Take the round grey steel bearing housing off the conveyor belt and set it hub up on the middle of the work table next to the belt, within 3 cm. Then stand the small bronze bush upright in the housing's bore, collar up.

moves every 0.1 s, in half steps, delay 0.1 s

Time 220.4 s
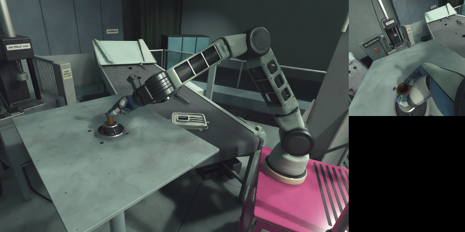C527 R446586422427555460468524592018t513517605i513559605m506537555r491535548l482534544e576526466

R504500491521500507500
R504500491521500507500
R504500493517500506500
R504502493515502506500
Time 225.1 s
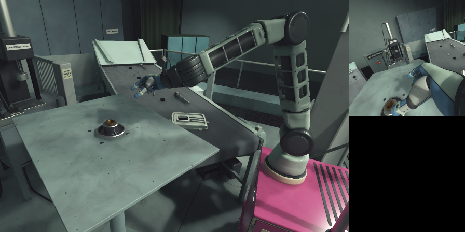C527 R468566427422557473468501595049t513497605i513580605m505537562r492534555l482533550e604511459

hold
hold
hold
hold
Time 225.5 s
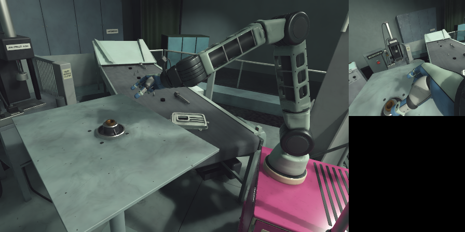C527 R468566427422557473468501595049t513497605i513580605m505537562r492534555l482533550e604511459

hold
hold
hold
hold
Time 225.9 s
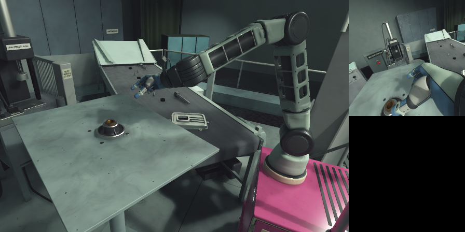C527 R468566427422557473468501595049t513497605i513580605m505537562r492534555l482533550e604511459

done
